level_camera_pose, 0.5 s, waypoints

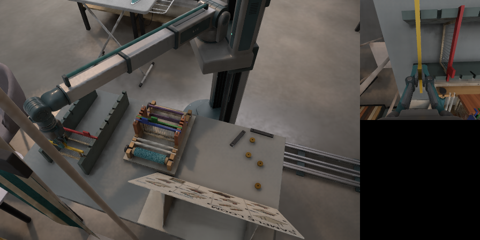R -505 930 562, 0 100 0, 31 0 95, 7. Base. Camera 1109, -1 81 59, 100 1 0
R374733390500600500531500595007 B500500500

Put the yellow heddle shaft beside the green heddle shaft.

R381700393500600500531500595000
